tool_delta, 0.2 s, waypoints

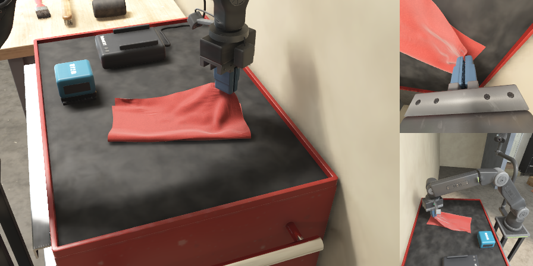R 48 465 729, -1 100 0, 68 1 73, 2. Camera 1493, 0 63 78, 100 1 0

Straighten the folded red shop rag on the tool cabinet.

R500505504500500502503
